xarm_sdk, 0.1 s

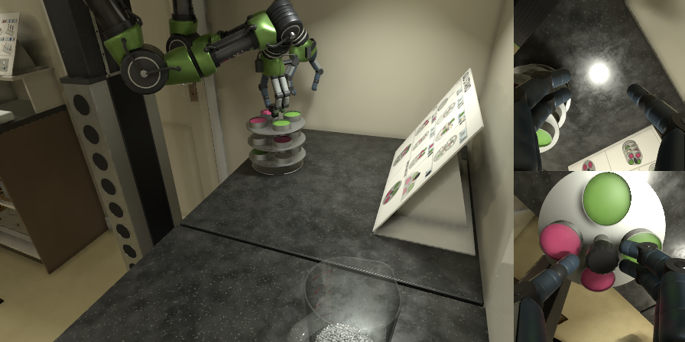R 386 105 1047, 0 0 -100, 81 -58 0, 42, tips 0 -31 146, 12 29 147, -12 29 147. L 410 300 1045, 0 0 -100, 71 70 0, 60, tips 0 39 145, 12 -38 146, -12 -38 147. Base. Camera 771 -762 1353, -41 78 -48, 90 43 -7
right.set_servo_cartesian([386.0, 105.1, 1047.1, -179.9, -0.2, 54.4])
right.set_gripper_position(285)
right.move_thumb(0.0, -30.5, 145.5)
right.move_index(11.5, 29.1, 146.8)
right.move_middle(-11.5, 28.6, 146.6)
left.set_servo_cartesian([410.4, 299.9, 1045.2, 179.9, 0.0, 134.6])
left.set_gripper_position(407)
left.move_thumb(0.0, 39.4, 145.2)
left.move_index(11.5, -38.0, 146.4)
left.move_middle(-11.5, -38.1, 146.7)
base.move(0.0, 0.0, 0.0)

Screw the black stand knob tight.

right.set_servo_cartesian([386.2, 104.9, 1046.9, -179.9, 0.0, 54.6])
right.set_gripper_position(244)
right.move_thumb(0.0, -25.5, 145.5)
right.move_index(11.5, 24.1, 146.8)
right.move_middle(-11.5, 23.6, 146.7)
left.set_servo_cartesian([410.3, 299.8, 1045.3, 179.9, 0.0, 134.6])
left.set_gripper_position(411)
left.move_thumb(0.0, 38.8, 145.2)
left.move_index(11.5, -38.3, 146.4)
left.move_middle(-11.5, -38.9, 146.7)
base.move(0.1, 0.1, 0.0)
